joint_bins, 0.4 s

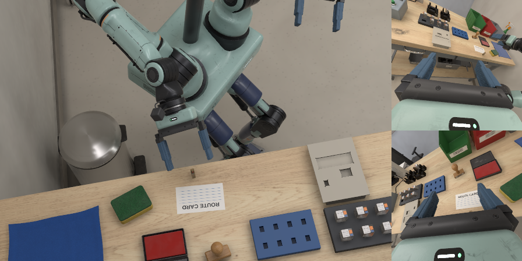R joints 6 -52 -8 135 118 -32 65, 177 -430 161, 68 -51 -52, -70 -66 -27, 94. L joints -12 -29 1 123 47 48 112, 243 58 212, 42 -82 -38, -81 -53 25, 94. Torso joints 210. Camera 626 -860 1472, -33 34 -88, 81 58 -7

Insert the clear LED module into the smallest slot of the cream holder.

115 136 128 131 151 84 90 255 128 128 128 128 128 128 128 255 128
